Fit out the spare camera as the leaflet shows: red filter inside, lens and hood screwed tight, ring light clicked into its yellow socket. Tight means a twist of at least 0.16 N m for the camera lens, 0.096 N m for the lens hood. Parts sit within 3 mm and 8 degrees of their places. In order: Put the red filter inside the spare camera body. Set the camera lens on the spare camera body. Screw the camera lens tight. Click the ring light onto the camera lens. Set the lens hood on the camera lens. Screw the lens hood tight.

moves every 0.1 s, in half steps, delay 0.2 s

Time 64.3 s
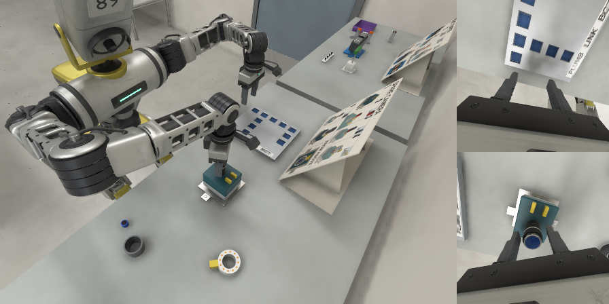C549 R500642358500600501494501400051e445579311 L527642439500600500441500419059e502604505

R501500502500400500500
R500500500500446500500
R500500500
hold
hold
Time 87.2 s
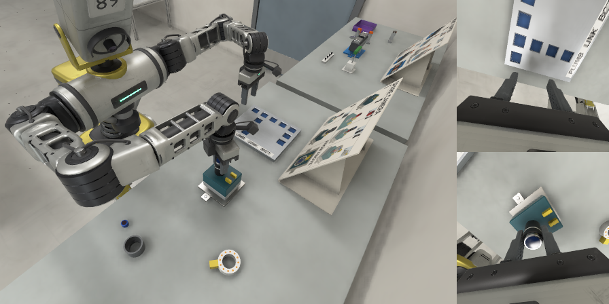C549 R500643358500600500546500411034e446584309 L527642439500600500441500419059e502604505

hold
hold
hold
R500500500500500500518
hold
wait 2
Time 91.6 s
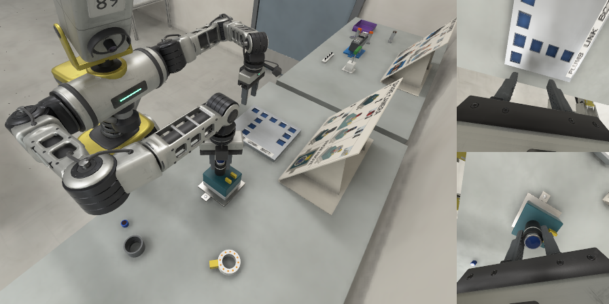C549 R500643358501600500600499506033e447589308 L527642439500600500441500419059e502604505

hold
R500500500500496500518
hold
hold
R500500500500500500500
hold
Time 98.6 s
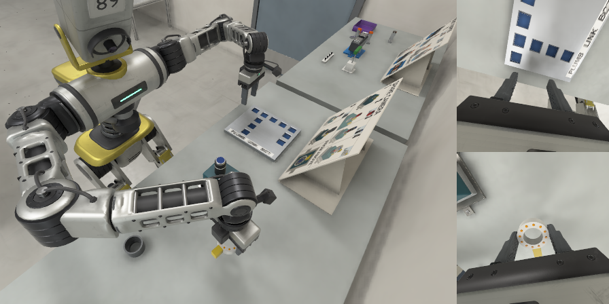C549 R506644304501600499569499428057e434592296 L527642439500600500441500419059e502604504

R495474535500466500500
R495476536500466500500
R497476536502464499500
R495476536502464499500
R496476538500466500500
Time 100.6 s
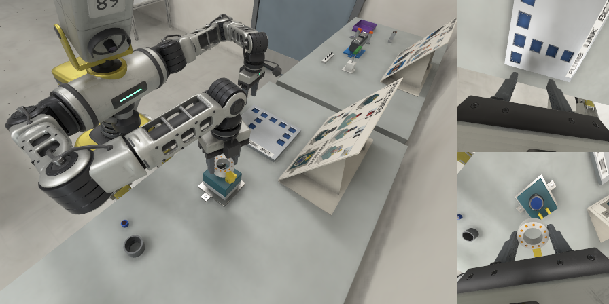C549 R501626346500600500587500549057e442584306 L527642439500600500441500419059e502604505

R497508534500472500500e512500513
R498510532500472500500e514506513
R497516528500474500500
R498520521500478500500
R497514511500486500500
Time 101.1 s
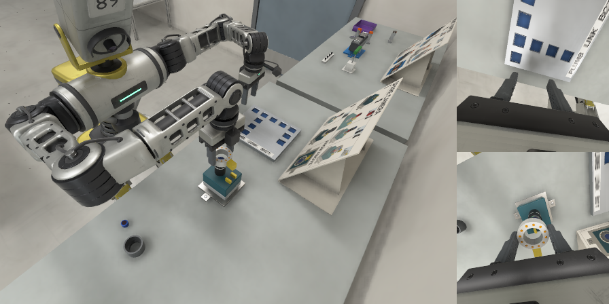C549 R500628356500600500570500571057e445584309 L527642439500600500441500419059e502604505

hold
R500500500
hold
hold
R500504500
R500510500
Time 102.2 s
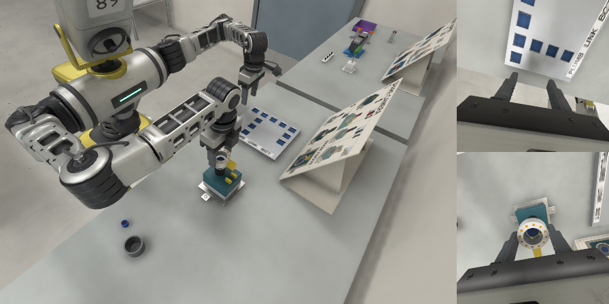C549 R500633358500600500564500577057e447586309 L527642439500600500441500419059e502604505

R500510500
R500510500
R499512498
R499510498
R500510500
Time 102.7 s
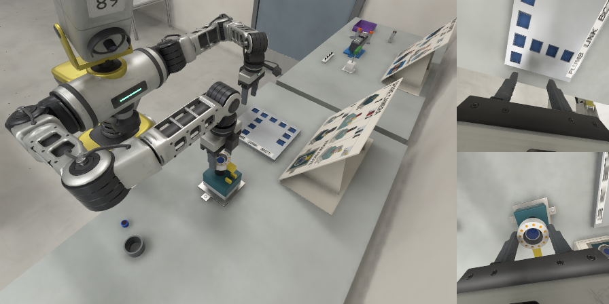C549 R500636358500600500564500577057e447588309 L527642439500600500441500419059e502604505

R500510500
R500510500
R500510500
R500510500
R500510500
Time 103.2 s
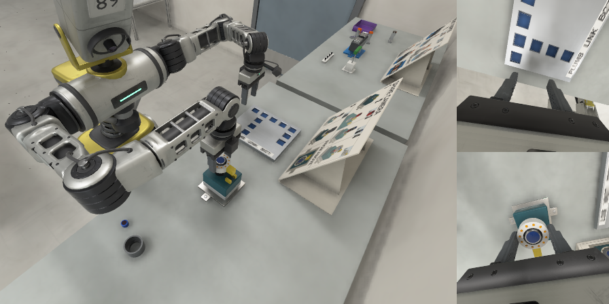C549 R500639358500600500564500577057e447589309 L527642439500600500441500419059e502604505

R500512500
R500512500
R500512500
R500510500
R500510500
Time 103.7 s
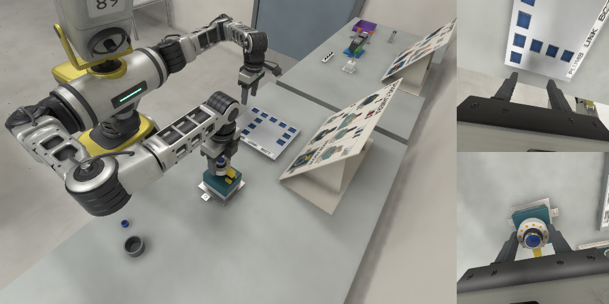C549 R500642358500600500564500577057e447591308 L527642439500600500441500419059e502604505

R500510500
R500510500
R500508500
R500508500
R500508500
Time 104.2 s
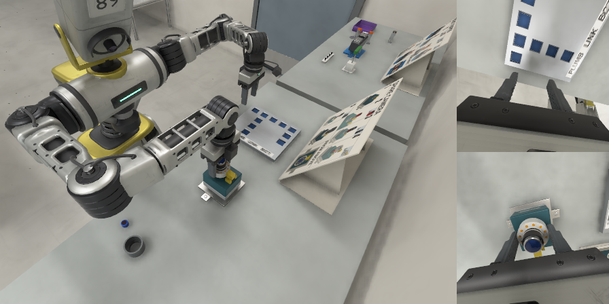C549 R500645358500600500564500577057e447592308 L527642439500600500441500419059e502604505

R500506500
R500506500
R500506500
hold
hold
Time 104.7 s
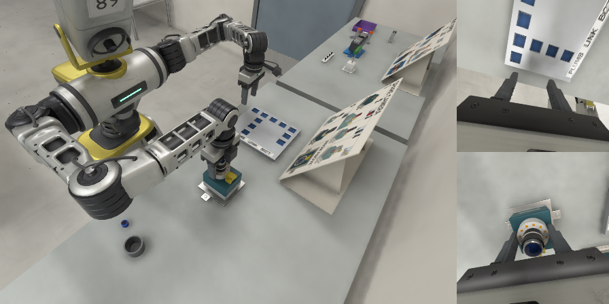C549 R500647358500600500564500577057e447594308 L527642439500600500441500419059e502604505

hold
R500504500
R500506500
R502508499
R502508499
R502510499
R502512501
hold
R502514501
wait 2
R502510501
R502508501
R502504501
R502502501
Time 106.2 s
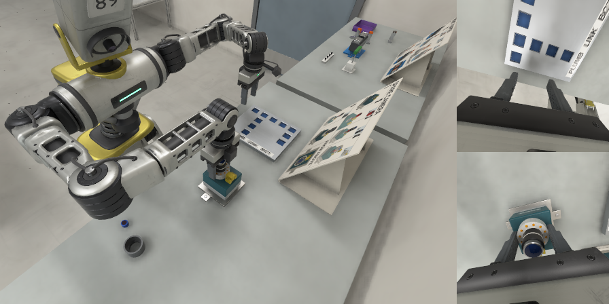C549 R500647358500600500564500577057e447594308 L527642439500600500441500419059e502604505

R502500499
hold
hold
hold
R502498501
hold
R502496499
hold
hold
R500500500
hold
hold
hold
R500500500500500500519
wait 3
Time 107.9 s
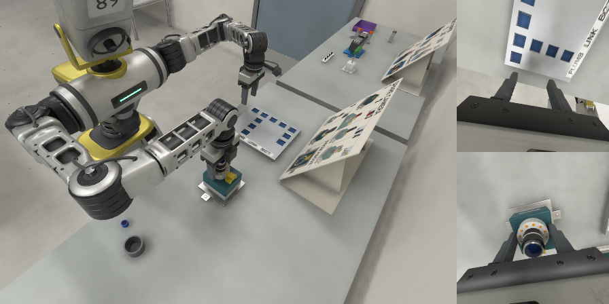C549 R500647358500600500564500577076e447594308 L527642439500600500441500419059e502604505

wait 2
R500472500
R500442500
R498430499
R495432495
R488436485
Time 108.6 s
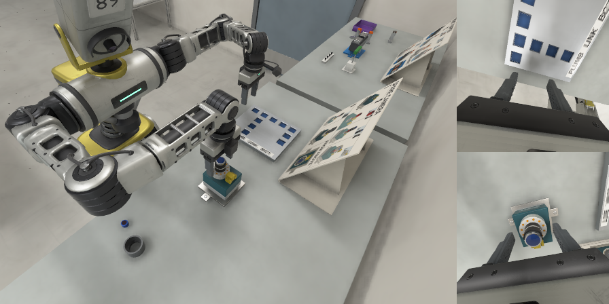C549 R500639358500600500564500577076e447591308 L527642439500600500441500419059e502604505

R474442474
R458466460
R446490448
R439506444
R437512443
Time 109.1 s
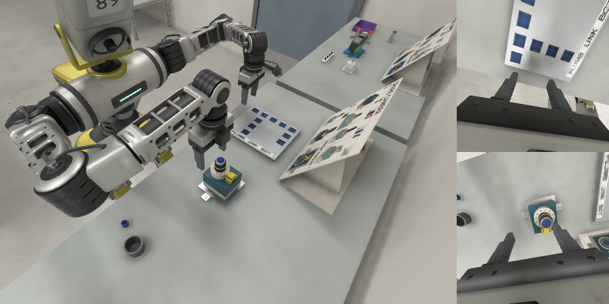C549 R492625351500600500564500577076e441584304 L527642439500600500441500419059e502604505

R435516445
R435518445500500500497e428516456
R435516443e420512460
R435514443501500502500
R437514443
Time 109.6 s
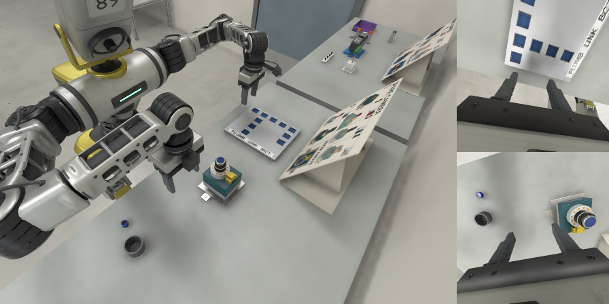C549 R477628337501600500564499577073e423588290 L527642439500600500441500419059e502604505

R440516442
R443522443
R444530449
R450542454
R455550458
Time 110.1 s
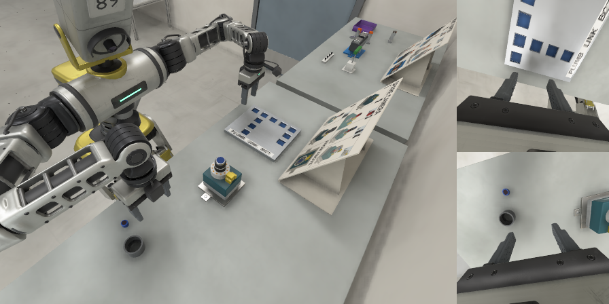C549 R458634319501600501564499577073e400593282 L527642439500600500441500419059e502604505

R463554464
R471554469
R471554471
R474550474
R486530485
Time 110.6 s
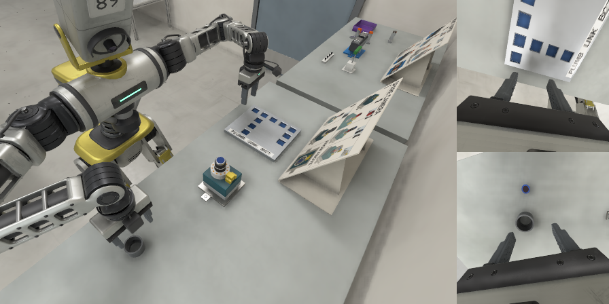C549 R448647310500600501564499577073e382601281 L527642439500600500441500419059e502604505

hold
hold
hold
R500512500500500500495
R499526498e498502501
R498534499500500500495e500504500
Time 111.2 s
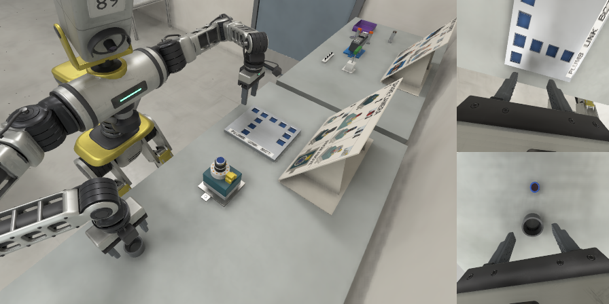C549 R445654306500600500564500577073e377604282 L527642439500600500441500419059e502604505

R500534500e498506501
R500534500500500500496
R500528500
R501518502
hold
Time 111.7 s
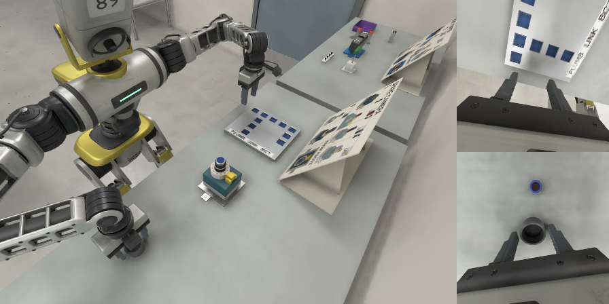C549 R445661306500600500564500577060e376605282 L527642439500600500441500419059e502604505

R500500500
R499498498500500500494
hold
R500500500500500500494
hold
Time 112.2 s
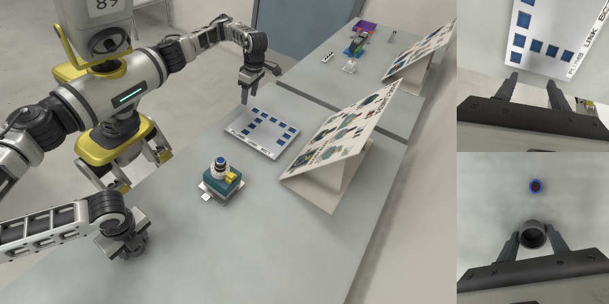C549 R445664306500600501564500577054e376606282 L527642439500600500441500419059e502604505

R500500500500500500494
hold
hold
hold
R503476503500500500494
R507452504
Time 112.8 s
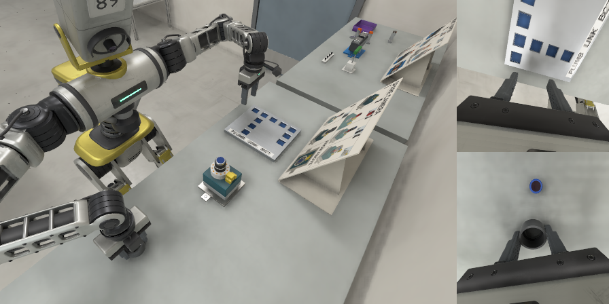C549 R445664306500600501564500577047e376606282 L527642439500600500441500419059e502604505

R511442509
R516440514500498500500
R522440521500490500500
R528444528500482500500
R539450535500478500500
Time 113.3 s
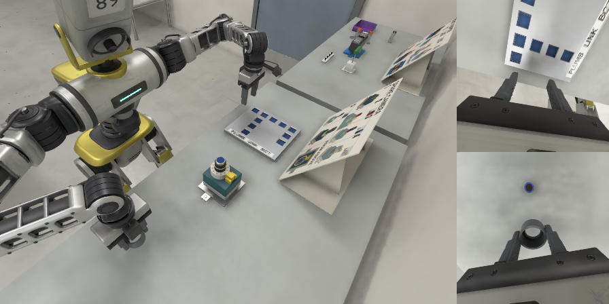C549 R448651309500600500563500578047e380603282 L527642439500600500441500419059e502604505

R547454543500476500500e573470501
R552460546500476500500
R551464548500476500500
R551466550500474500500
R551464550500474500500
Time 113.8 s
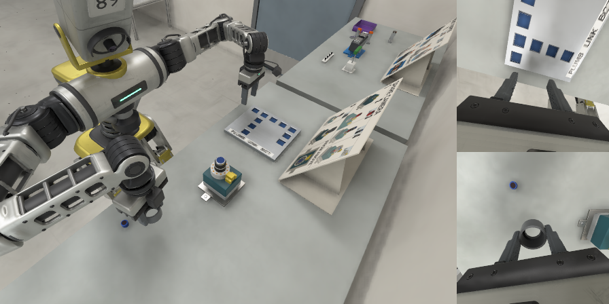C549 R459638320500600500545500589047e397596282 L527642439500600500441500419059e502604505

R551466550500474500500
R554468552500474500500
R557470549502474499500e567472533
R557474549502474499500e560464537
R557482549499476498500e557466540
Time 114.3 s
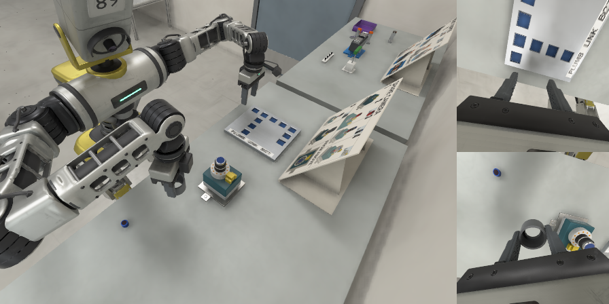C549 R474628334499600500521500598047e418590288 L527642439500600500441500419059e502604505

R557490551499476498500e557476542
R556496551500476500500
R553502548500476500500
R551506544501478498500
R548510541501480498500
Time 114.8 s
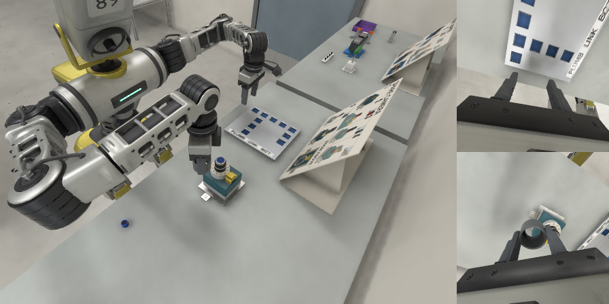C549 R489625348499600500498500600047e435583299 L527642439500600500441500419059e502604505

R541522534500480500500
R530532527500482500500
R517522516499490498500
R505506505
hold
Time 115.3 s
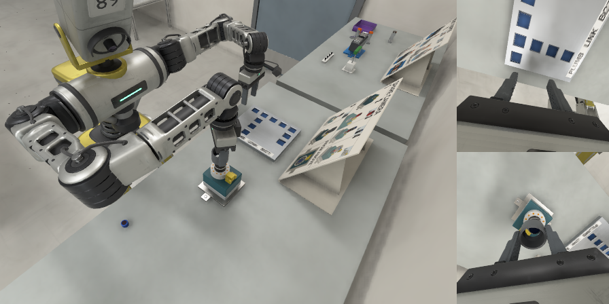C549 R500630357499600500480500598047e447586309 L527642439500600500441500419059e502604505

hold
R500500500
R499504502
R499508502
R499508502
R499508502
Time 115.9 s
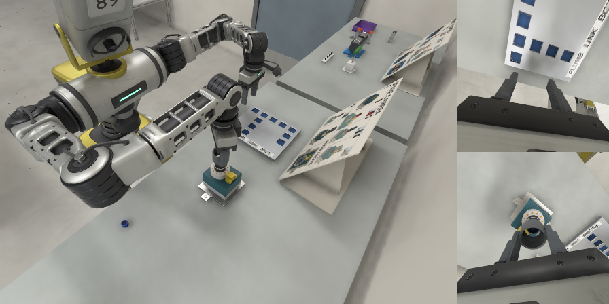C549 R500631357500600500479500598047e447586310 L527642439500600500441500419059e502604505

R500506500
R500506500
hold
R500504500
R500504500
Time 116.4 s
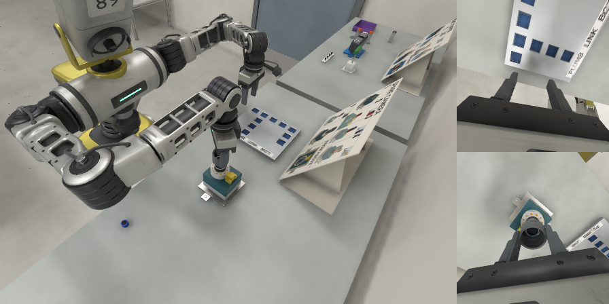C549 R500633358500600500479500598047e447587310 L527642439500600500441500419059e502604505

R499504502
R499504502
R499504502
R500500500
hold
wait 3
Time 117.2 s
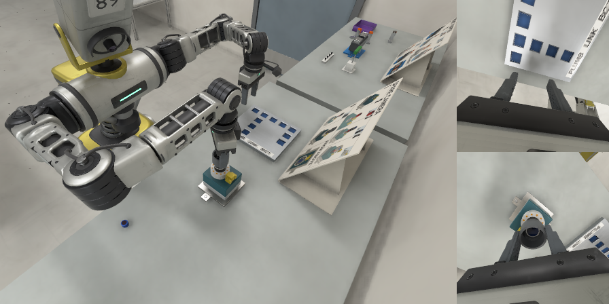C549 R500633358500600500479500598047e447588310 L527642439500600500441500419059e502604505

hold
R499500502500506500507
R499502502500518500500
R499504502502532501500
R499504502502548501500
R499504502500560500500
R499504502500568500500
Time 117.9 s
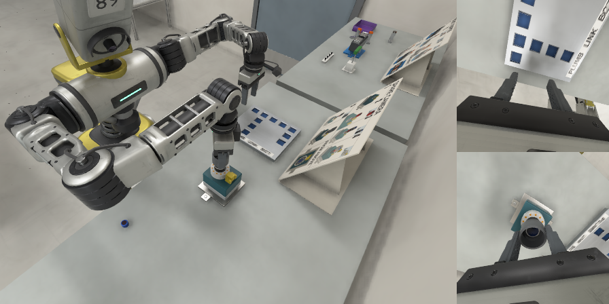C549 R500633358500600500497500600047e447588309 L527642439500600500441500419059e502604505

R499504502502572499500
R499502502502574499500
R499502502501576502500
R499504504501576502500
R499504504502574499500
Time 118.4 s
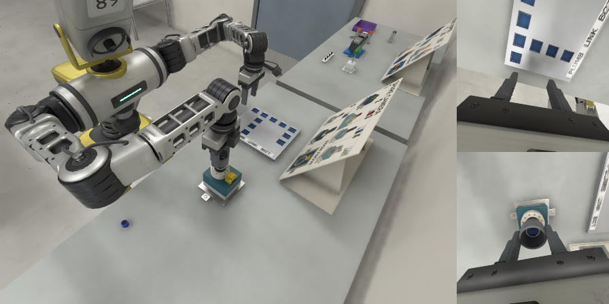C549 R500633357500600500553500585047e447586309 L527642439500600500441500419059e502604505

R499504504502574499500
R499502504500574500500
R501502504500574500500
R501504504502574499500
R501504504502574499500
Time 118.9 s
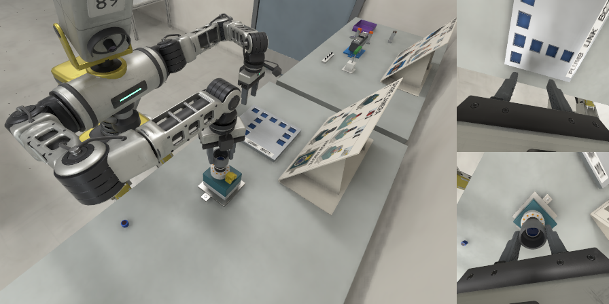C549 R500634357500600500597500523047e446583310 L527642439500600500441500419059e502604505

R501502504502574499500
R501502504502574499500
R501504504502574499500
R501504504500574500500
R501502504500574500500
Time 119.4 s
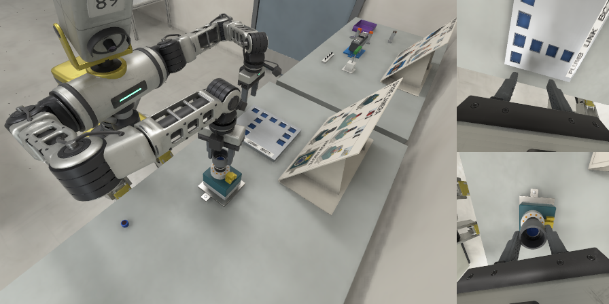C549 R500634358500600500589500455047e445581310 L527642439500600500441500419059e502604505

R501502504500574500500
R501504504500574500500
R501504504502574499500
R503502503499574498500
R502502501500574500500
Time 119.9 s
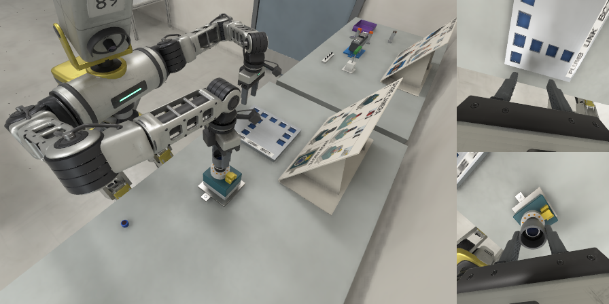C549 R500634358500600500540500408047e445578311 L527642439500600500441500419059e502604505

R502504501502576499500
R501504502499576498500
R501502502500574500500
R502504501500574500500
R501504502500574500500
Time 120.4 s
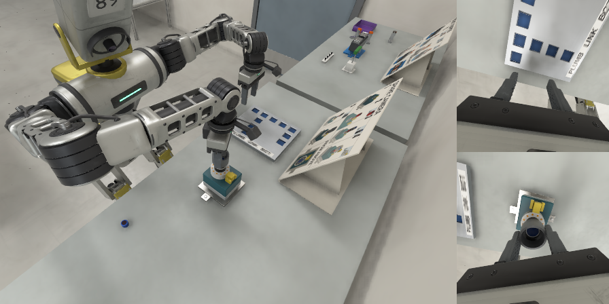C549 R500634358500600499471499404047e444574313 L527642439500600500441500419059e502604505

R501502502500574500500
R501502502500574500500
R501504502500574500500
R501504502500574500500
R501504502500574500500
